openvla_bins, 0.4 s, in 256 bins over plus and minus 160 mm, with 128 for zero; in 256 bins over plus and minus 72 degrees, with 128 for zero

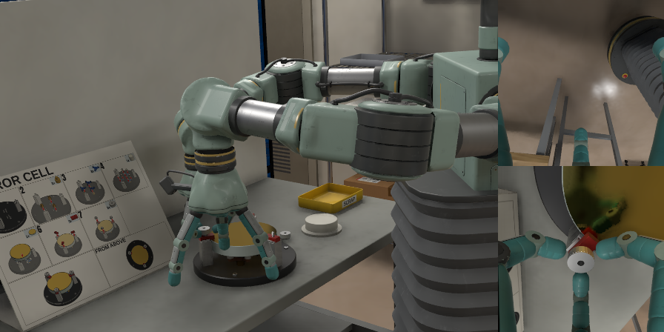R -96 145 1553, 6 96 27, 52 20 -83, 34, tips 0 -25 133, 22 12 132, -22 13 132. L -39 147 1089, 6 96 27, -2 -27 96, 142, tips 0 82 147, 71 -41 147, -71 -41 147. Base. Camera 647, -6 -96 -27

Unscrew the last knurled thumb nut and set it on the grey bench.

128 128 128 133 209 151 58 128 130 128 127 127 128 129 127 128 128 128 128 128 128 128 255 128 128 128 128 128 128 128 128 128 128 128 128
